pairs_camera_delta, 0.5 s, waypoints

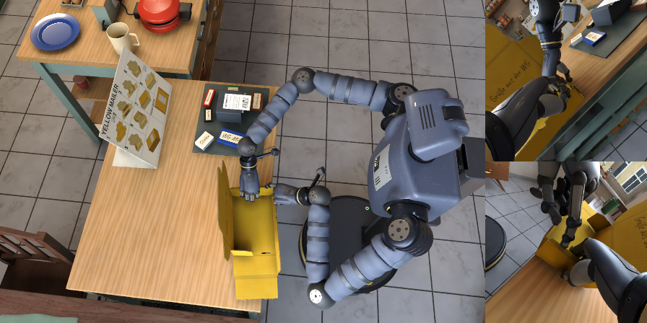R 45 123 1510, 2 44 90, 9 89 -44, 6, tips 14 38 124, 22 59 125, 4 59 124, -12 61 121, -27 58 109. L 144 135 1445, -10 38 92, 92 39 -5, 0, tips 32 -78 95, 29 -112 120, 5 -41 64, -10 -38 59, -22 -37 54. Base. Camera 2304, -3 -43 -90

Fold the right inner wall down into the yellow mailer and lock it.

R: position x=-1 y=+2 z=-1 rotation rx=+0.0 ry=+0.1 rz=-0.1 grip=+8 thumb thumb_x=+0 thumb_y=-6 thumb_z=+0 index index_x=+0 index_y=+5 index_z=+0 middle middle_x=+0 middle_y=+5 middle_z=+1 ring ring_x=+0 ring_y=+5 ring_z=+0 little little_x=+0 little_y=+6 little_z=+0 | L: position x=+0 y=+2 z=+3 rotation rx=-1.2 ry=+1.6 rz=-0.7 thumb thumb_x=+0 thumb_y=+0 thumb_z=+0 index index_x=+0 index_y=+8 index_z=+3 middle middle_x=+0 middle_y=+0 middle_z=+0 ring ring_x=+0 ring_y=+0 ring_z=+1 little little_x=+1 little_y=+0 little_z=+0 | base forward=+0 left=+0 turn_left=+0.0
